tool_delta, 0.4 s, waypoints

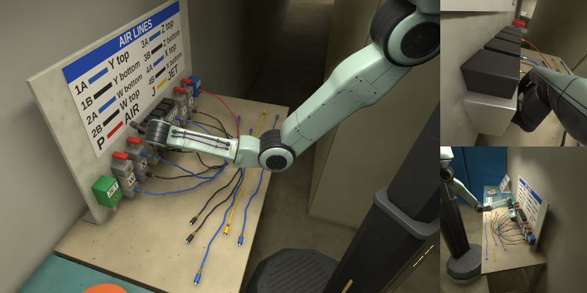R -204 712 796, -31 93 18, 51 0 86, 0, tips 18 43 128, 25 68 132, 8 54 76, -14 52 67. Base. Camera 762, 0 66 76, 100 0 0

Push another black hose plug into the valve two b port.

R496502498502500496501t504505498i501493496m500500499r500501499 B500500500
